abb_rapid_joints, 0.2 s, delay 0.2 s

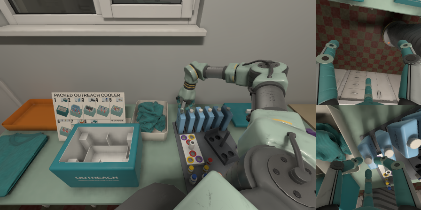R joints 94 73 -111 84 -107 82 -16, 455 -525 193, 5 8 -100, -100 -1 -5, 32, tips 0 -24 146, 21 12 147, -21 12 147. L joints -14 133 17 85 -85 112 -119, 412 464 541, 0 0 -100, 0 -100 0, 142, tips 0 82 147, 71 -41 147, -71 -41 147. Torso joints 486. Base. Head -38 41. Camera 91 -53 729, 59 -46 -66, -62 -79 0
T_ROB_R: MoveAbsJ [93.8,73.3,-110.7,83.8,-106.7,82.5,-15.8], vmax, fine, tool0;
T_ROB_R: g_MoveTo 32.0;
T_ROB_R: Set_thumb [0.0,-24.4,146.4];
T_ROB_R: Set_index [20.6,11.9,146.5];
T_ROB_R: Set_middle [-20.6,11.9,146.5];
T_ROB_L: MoveAbsJ [-14.0,132.8,16.7,84.9,-85.2,111.9,-119.1], vmax, fine, tool0;
T_ROB_L: g_MoveTo 142.1;
T_ROB_L: Set_thumb [0.0,82.0,146.6];
T_ROB_L: Set_index [71.1,-41.0,146.5];
T_ROB_L: Set_middle [-71.1,-41.0,146.5];
Set_torso [485.6];
Set_base [0.0,0.0,0.0];
Set_head [-38.1,41.2];

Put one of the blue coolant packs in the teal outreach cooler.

T_ROB_R: MoveAbsJ [91.1,72.7,-111.0,83.5,-105.9,78.5,-13.5], vmax, fine, tool0;
T_ROB_R: g_MoveTo 17.6;
T_ROB_R: Set_thumb [0.0,-20.4,145.2];
T_ROB_R: Set_index [15.3,9.1,144.8];
T_ROB_R: Set_middle [-15.3,8.6,144.8];
T_ROB_L: MoveAbsJ [-13.9,132.9,16.6,84.8,-85.1,112.0,-119.2], vmax, fine, tool0;
Set_base [0.1,0.1,0.0];
Set_head [-37.9,41.2];
